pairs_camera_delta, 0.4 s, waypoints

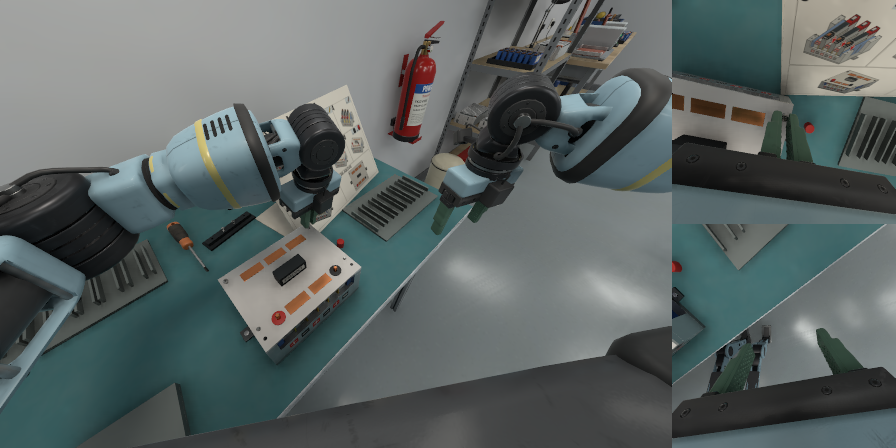R 236 -5 439, 0 68 73, 94 -26 24, 80. L -61 -8 497, -15 57 81, 72 -50 48, 8. Base. Head -9 47. Camera 477, 0 -68 -73

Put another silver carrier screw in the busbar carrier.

R: position x=+0 y=+0 z=+0 | L: position x=+0 y=+8 z=+7 rotation rx=+0.0 ry=+0.1 rz=+0.0 grip=-8 | base forward=+0 left=+0 turn_left=+0.0
